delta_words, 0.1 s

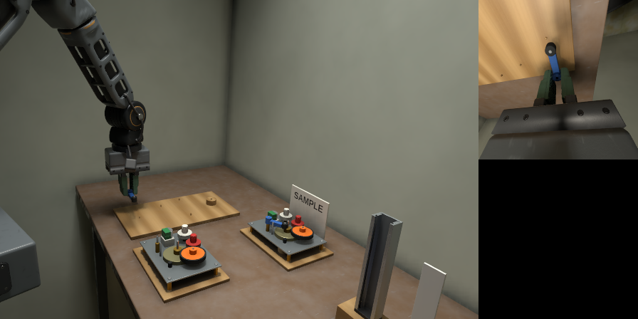R -258 350 826, 0 100 0, -85 0 -52, 13. Base. Camera 422, 2 30 95, 100 -6 0

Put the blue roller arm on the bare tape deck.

R right 6 up 27 near 11 ccw 3 close 4 B500500500
